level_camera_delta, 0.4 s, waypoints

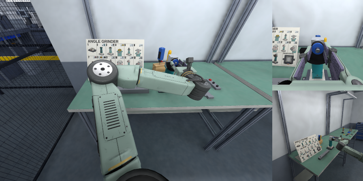R 237 245 558, -3 0 100, 100 0 3, 36. Base. Head 9 39. Camera 482, 0 63 78, 100 0 0

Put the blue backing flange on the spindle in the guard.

R500500503500500500465 B500500500
